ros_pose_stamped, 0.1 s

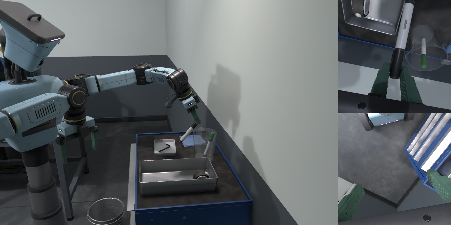R 356 11 238, 0 0 -100, 0 100 0, 110. L 538 481 259, 29 33 -90, -72 69 2, 19. Camera 1094 -413 681, -59 73 -35, 78 62 0
right_pose: {position: {x: 0.3565, y: 0.0109, z: 0.2381}, orientation: {x: 0.000, y: -1.000, z: 0.000, w: 0.000}}
right_gripper: {position: 0.1100}
left_pose: {position: {x: 0.5376, y: 0.4805, z: 0.2592}, orientation: {x: -0.381, y: 0.897, z: 0.095, w: 0.204}}
left_gripper: {position: 0.0192}

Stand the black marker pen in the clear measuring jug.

right_pose: {position: {x: 0.3564, y: 0.0110, z: 0.2384}, orientation: {x: 0.000, y: -1.000, z: 0.000, w: 0.000}}
left_pose: {position: {x: 0.5394, y: 0.5118, z: 0.2802}, orientation: {x: -0.377, y: 0.874, z: 0.126, w: 0.278}}
left_gripper: {position: 0.0001}
